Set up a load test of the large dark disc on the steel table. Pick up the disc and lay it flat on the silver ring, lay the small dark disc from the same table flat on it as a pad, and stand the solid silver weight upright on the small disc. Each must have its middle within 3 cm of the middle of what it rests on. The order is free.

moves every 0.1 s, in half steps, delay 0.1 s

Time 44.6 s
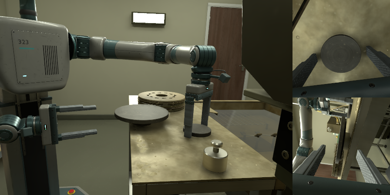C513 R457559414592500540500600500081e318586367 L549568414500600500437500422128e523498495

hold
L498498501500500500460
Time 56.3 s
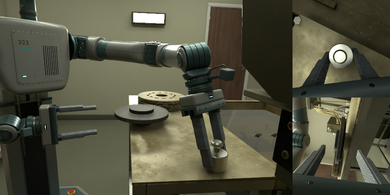C513 R458559414592500540500600500081e318586367 L548565358523594475425500434058e511499458

L492444512
L489442515
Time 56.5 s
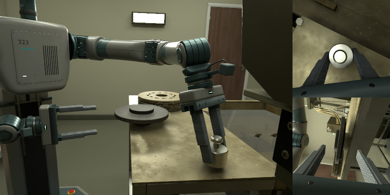C513 R457560414592500540500600500081e318587367 L547562358523594475425501434058e512497459

L485440523
L480444531
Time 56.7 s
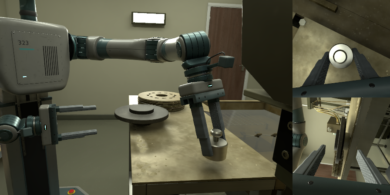C513 R457559414592500540500600500081e318587367 L547557359523594475425500434058e512495460

L476444539
L470448546
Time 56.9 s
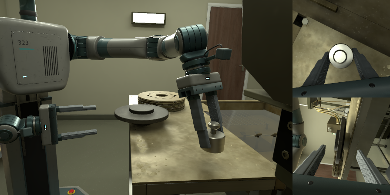C513 R457559414592500540500600500081e318587367 L546553361523594475425501434058e514492463

L467452553
L462456557
